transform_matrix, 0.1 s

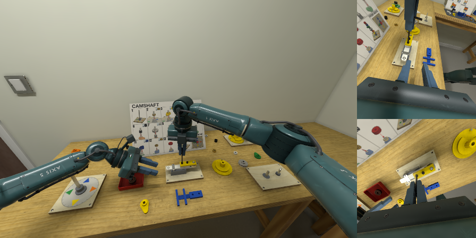R 509 -21 955, -1 0 -100, -12 -99 0, 5. L 452 91 923, 11 -84 -53, -99 -14 0, 30. Base. Camera 120 -1 1315, 89 -1 -46, -1 -100 0
right matrix: 0.993 -0.119 -0.008 0.509 -0.119 -0.993 0.005 -0.021 -0.009 -0.004 -1.000 0.955; gripper: 0.005
left matrix: 0.073 -0.991 0.115 0.452 -0.521 -0.136 -0.842 0.091 0.850 0.002 -0.526 0.923; gripper: 0.030
base: 0.000 0.000 0.000

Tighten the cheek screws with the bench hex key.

right matrix: 0.996 -0.084 -0.008 0.509 -0.084 -0.996 0.004 -0.022 -0.009 -0.004 -1.000 0.953; gripper: 0.000
left matrix: 0.073 -0.991 0.114 0.452 -0.521 -0.136 -0.842 0.091 0.850 0.002 -0.526 0.923
